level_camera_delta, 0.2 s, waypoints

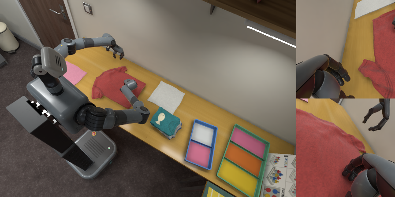R -47 1278 838, 0 100 0, -27 0 96, 50, tips 17 13 123, 27 80 125, 6 80 124, -16 80 121. L -149 1196 1122, -14 99 -1, -98 -14 -11, 31, tips 17 -22 123, 26 -70 125, 6 -71 125, -15 -70 121. Base. Camera 2115, 10 86 50, 99 -11 0

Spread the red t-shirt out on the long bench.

R500497500500500500501t500500500i500500500m500501501r500500500 L501501499500500500499t500498500i500501500m500500500r500500500 B500500500
